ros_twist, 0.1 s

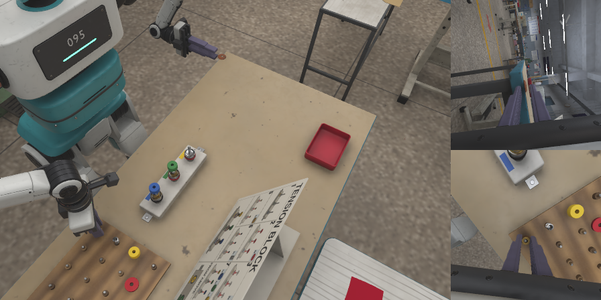R 349 -246 24, 0 0 -100, 80 -60 0, 18. L 168 507 -5, 100 8 0, 0 0 100, 20. Base. Camera 801 -361 915, -30 48 -83, 82 58 3

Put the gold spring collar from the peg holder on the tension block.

right_twist: {linear: {x: 0.000, y: 0.000, z: 0.000}, angular: {x: 0.00, y: 0.00, z: 0.00}}
right_gripper: {position: 0.014}
left_twist: {linear: {x: 0.014, y: 0.001, z: 0.000}, angular: {x: 0.00, y: 0.00, z: 0.00}}
left_gripper: {position: 0.023}
cmd_vel: {linear: {x: 0.000, y: 0.000}, angular: {z: 0.00}}
